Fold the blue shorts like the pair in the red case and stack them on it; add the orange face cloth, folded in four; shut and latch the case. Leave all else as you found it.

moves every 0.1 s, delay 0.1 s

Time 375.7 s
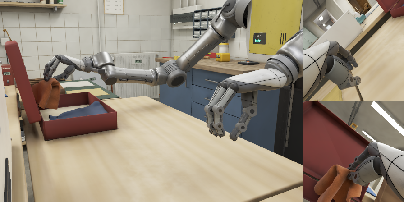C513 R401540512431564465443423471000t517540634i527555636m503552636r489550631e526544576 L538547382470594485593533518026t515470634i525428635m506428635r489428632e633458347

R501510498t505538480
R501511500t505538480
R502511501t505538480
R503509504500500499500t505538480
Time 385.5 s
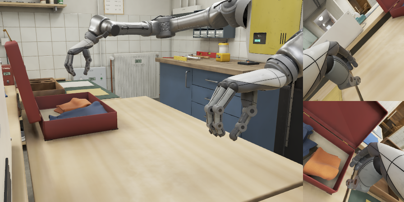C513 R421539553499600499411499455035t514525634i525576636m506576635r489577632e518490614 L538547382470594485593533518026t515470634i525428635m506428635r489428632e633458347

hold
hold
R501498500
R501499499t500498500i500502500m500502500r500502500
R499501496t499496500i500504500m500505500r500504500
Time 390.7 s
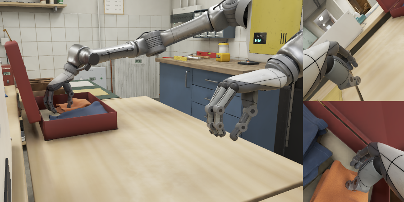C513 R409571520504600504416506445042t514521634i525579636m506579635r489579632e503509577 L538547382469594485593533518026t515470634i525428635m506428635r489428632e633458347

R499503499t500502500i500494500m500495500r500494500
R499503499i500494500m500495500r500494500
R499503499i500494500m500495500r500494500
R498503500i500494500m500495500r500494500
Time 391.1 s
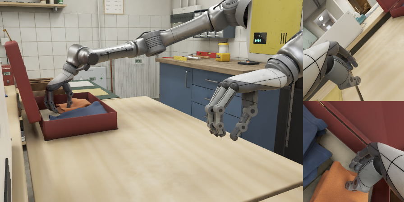C513 R408571520504600504416506446036t513519635i525571636m506573635r489571632e503509576 L538547382469594485593533518026t515470634i525428635m506428635r489428632e633458347

R498503500t501504499i500494500m500495500r500494500
R499503499i500494500m500495500r500494500
R499503499i500494499m500495500r500494500
R499502499499500500500t501505500i500494500m500495500r500494500
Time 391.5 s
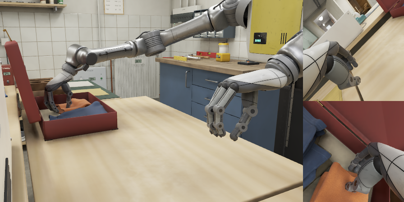C513 R407571519504600504416506446032t513517634i525563636m506566635r489563632e502509575 L538547382469594485593533518026t515470634i525428635m506428635r489428632e633458347

R499502499t501505500i500495500m500495500r500494500
R498502499i500495500m500495500r500494499
R498502499i500494499m500495500r500494499
R499503500i500494499m500495500r500495500
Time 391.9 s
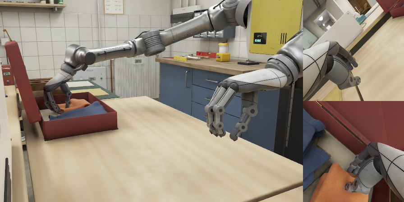C513 R406571519505600504416506446026t513516635i525556636m506560635r489556631e502509573 L538547382469594485593533518026t515470634i525428635m506428635r489428632e633458347

Rm500495500
Rm500495500
Rm500495500
Rt503524496i498493497m500496497
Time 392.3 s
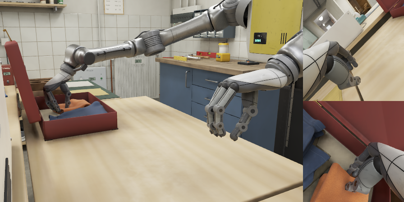C513 R406571519505600504416506446020t513516635i525551635m506554636r489552632e501509572 L538547382469594485593533518026t515470634i525428635m506428635r489428632e633458347

R500503500t505539490i496485493m499493495
Rt506548484i494481490m499491494
Rt504539485m499489495
R501503501t504537485
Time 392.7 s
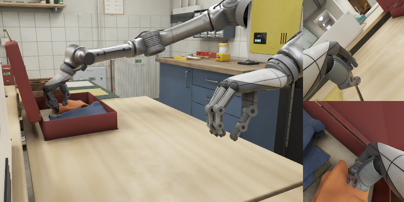C513 R406571519505600504416506446000t515531633i523546633m505550633r489552632e501509572 L538547382469594485593533518026t515470634i525428635m506428635r489428632e633458347

Rt504538484m500491496
Rt505539484
Rt505539483
Rt505538483
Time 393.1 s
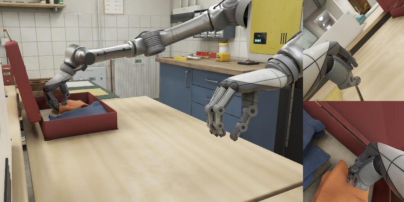C513 R406571519505600504416506446000t516533633i524546633m504547633r489551632e501509572 L538547382469594485593533518026t515470634i525428635m506428635r489428632e633458347

R500500501500500500500t505538483
R501499501499500501500t505538483
R502499501t505538483
R503495502498500502500t505538483
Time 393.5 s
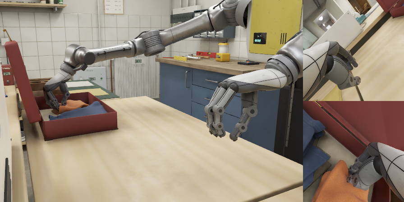C513 R406571519504600503416506446000t516533633i524547633m504547633r489551631e502509573 L538547382470594485593533518026t515470634i525428635m506428635r489428632e633458347

R505490503498500503500t505538483
R505486504498501503500t505538483
R505485504498501503500t504537484
R504488502498500502500t504537483
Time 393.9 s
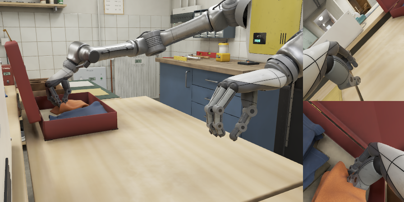C513 R407566520501600501416501446000t516534633i524547633m504548633r489551631e503509578 L538547382470594485593533518026t515470634i525428635m506428635r489428632e633458347

R503492502t504537483
Rt504537483
R501498500t504537483
Rt504537483
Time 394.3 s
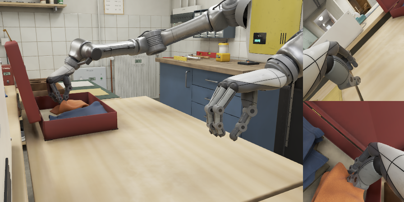C513 R408564520499600500416499446000t516534633i524547633m504548634r489551631e504508582 L538547382470594485593533518026t515470634i525428635m506428635r489428632e633458347

Rt504537483
Rt504537483
R501502500t504537483
R500505499t504537483
R499507499t504537483
R499507499t504537483
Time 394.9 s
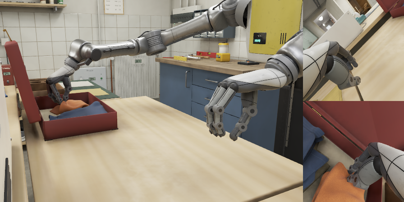C513 R408565520500600500416499446000t516534633i524547633m504548633r489551631e504509581 L538547382470594485593533518026t515470634i525428635m506428635r489428632e633458347

R499508499t504537483
R499507499t504537483
R500504500t504537483
R501501500t504537483
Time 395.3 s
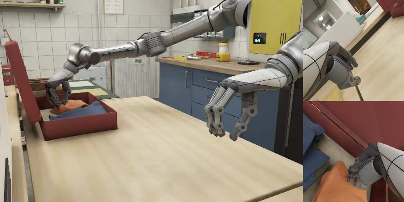C513 R407569519500600500416500446000t516534633i524547633m504548633r489551631e504510578 L538547382470594485593533518026t515470634i525428635m506428635r489428632e633458347

Rt504537483
Rt504537483
Rt504536484
Rt503529489i497491495m502498498r500505501
R500499500t500509497i501511501m502512501r500515502
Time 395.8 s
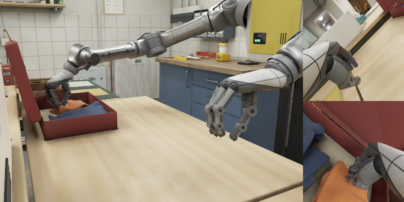C513 R407569519500600500416500446000t516534633i524548633m504548634r489551631e504510578 L538547382470594485593533518026t515470634i525428635m506428635r489428632e633458347

Rt498490501i502527503m501527503r499528502
R500499500t497483501i501526502m501527502r500526500
R500498501501500499500t497480501i499521500m501519500r500514498
Rt498486500m501509499
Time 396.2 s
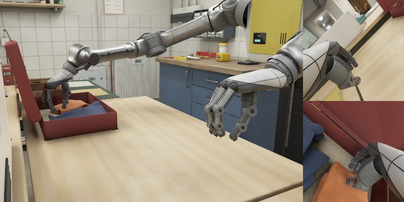C513 R406569519500600500416500446034t514525634i526574636m506576636r488580633e503510578 L538547382470594485593533518026t515470634i525428635m506428635r489428632e633458347

R501498500500500500500i500504499m500503499
R501498500
R502496501
R503494502t500501500
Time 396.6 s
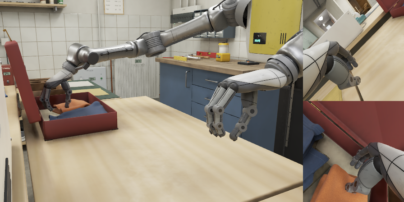C513 R406568519500600500416500446049t513516634i525581635m506581635r488581632e503510577 L538547382470594485593533518026t515470634i525428635m506428635r489428632e633458347

R503492502499500501500t501503500
R504489502499500502500t501505500
R505488503
R505488503499499501500
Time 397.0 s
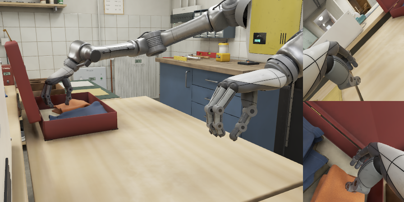C513 R407565519498600499416498446045t513519634i525581635m506581635r488581632e504509580 L538547382470594485593533518026t515470634i525428635m506428635r489428632e633458347

R503490502t500502500
R502493501499500501500
hold
hold
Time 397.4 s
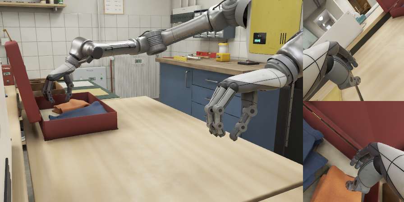C513 R408562520497600498416497446043t514521634i525581635m506581635r488581632e504508583 L538547382470594485593533518026t515470634i525428635m506428635r489428632e633458347

hold
R503499501501500499500t500502500i500498500m500498500r500498500
R506501502501501497500t500503500i500499500m500499500
R509502503502501496500t501512498i499494499m500497499
R511504503503501495500t500501500i500499500m500499500
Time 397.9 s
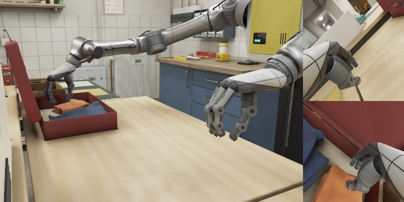C513 R409562520499600499416499446041t514523634i525579635m506579635r488579631e504508583 L538547382470594485593533518026t515470634i525428635m506428635r489428632e633458347

R510505503503501495500t500506499i500497500m500498500
R509507502502501496500t499495501i500502501m500500501
R508510502
R507511502t499495501
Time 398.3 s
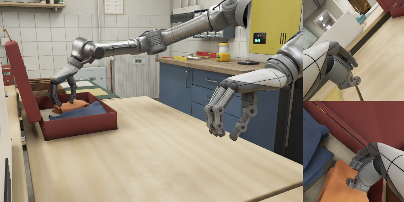C513 R414565521506600503415507448035t515527634i525577635m506578635r488579631e505508584 L538547382470594485593533518026t515470634i525428635m506428635r489428632e633458347

R505508502
R503505502
hold
hold
